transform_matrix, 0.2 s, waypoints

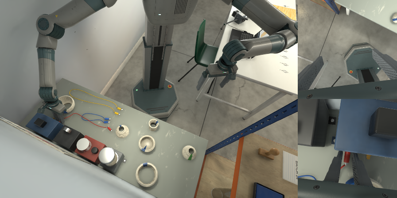R 456 -754 55, 23 -15 -96, -55 -84 0, 25. L 494 168 336, 0 0 -100, 0 -100 0, 128. Base. Camera 913 -267 1034, -48 11 -87, 15 99 4
right matrix: 0.804 -0.547 0.232 0.456 -0.526 -0.837 -0.152 -0.754 0.277 0.000 -0.961 0.055; gripper: 0.025
left matrix: 1.000 -0.001 -0.003 0.494 -0.001 -1.000 0.002 0.168 -0.003 -0.002 -1.000 0.336; gripper: 0.128
base: 0.000 0.000 0.000

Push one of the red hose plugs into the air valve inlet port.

right matrix: 0.788 -0.548 0.282 0.453 -0.515 -0.837 -0.185 -0.752 0.337 0.001 -0.941 0.056
left matrix: 1.000 -0.001 -0.001 0.494 -0.001 -1.000 0.000 0.168 -0.001 0.000 -1.000 0.336
base: 0.000 0.000 0.001
